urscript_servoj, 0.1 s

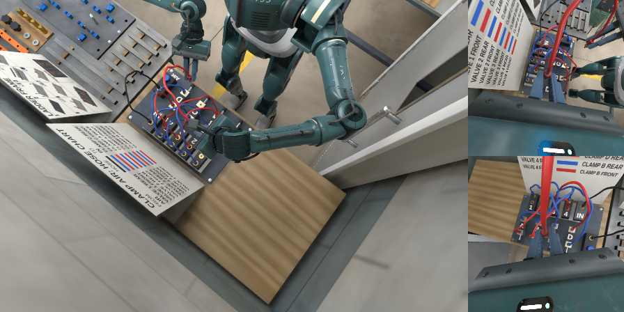R joints 99 32 -90 137 61 -82 83, 378 -26 287, 56 26 -79, 42 -91 0, 13. L joints 100 46 -84 85 125 -78 -48, 514 140 368, 1 -62 -79, -100 -2 1, 12. Torso joints 491. Base. Camera 640 366 1208, -15 -12 -98, -62 79 0
servoj([1.7221, 0.5539, -1.5628, 2.3887, 1.0638, -1.4363, 1.4558]) # right
rq_move(225) # right
servoj([1.7466, 0.8051, -1.4678, 1.4763, 2.1754, -1.3674, -0.8438]) # left
rq_move(227) # left
set_torso([0.491])
set_base([0.000, 0.000, 0.0000])

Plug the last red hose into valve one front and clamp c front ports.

servoj([1.6751, 0.5080, -1.6165, 2.4180, 0.9690, -1.5054, 1.5948]) # right
rq_move(255) # right
servoj([1.6638, 0.7567, -1.4624, 1.3824, 2.1649, -1.3910, -1.0032]) # left
rq_move(254) # left
set_base([0.000, 0.000, 0.0004])
